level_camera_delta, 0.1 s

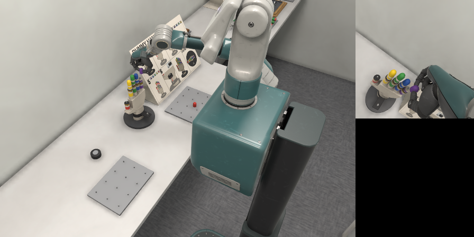R -152 796 1054, -1 100 1, -85 -1 52, 5, tips 18 32 107, 18 60 108, 6 45 63, -10 43 56, -22 41 50. Base. Camera 1809, 0 71 70, 100 0 0

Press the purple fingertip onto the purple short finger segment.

R490507509501500500495t500502498i500495498m500499500r500500501l500500500 B500500500
